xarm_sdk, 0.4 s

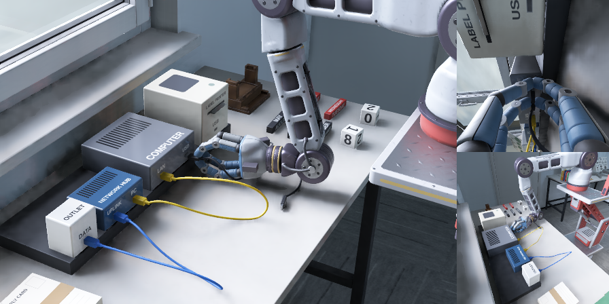R 748 -3 791, 96 26 -9, -9 -1 -100, 0, tips 18 -4 145, 18 5 146, -18 9 144, -18 -9 145. Base. Camera 3 1244 1661, 41 -75 -51, -87 -49 2
arm.set_servo_cartesian([748.2, -3.2, 791.3, -94.9, 1.0, -74.9])
arm.set_gripper_position(0)
arm.move_thumb(18.2, -3.7, 145.0)
arm.move_index(18.4, 5.1, 145.7)
arm.move_middle(-18.4, 8.6, 144.3)
arm.move_ring(-18.4, -8.7, 144.6)
base.move(0.0, 0.0, 0.0)

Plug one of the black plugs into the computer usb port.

arm.set_servo_cartesian([753.8, -3.1, 791.1, -94.7, 0.9, -75.2])
arm.set_gripper_position(1)
arm.move_thumb(18.3, 28.0, 121.2)
arm.move_index(18.4, -39.6, 107.0)
arm.move_middle(-18.4, -33.4, 111.1)
arm.move_ring(-18.4, 34.1, 110.5)
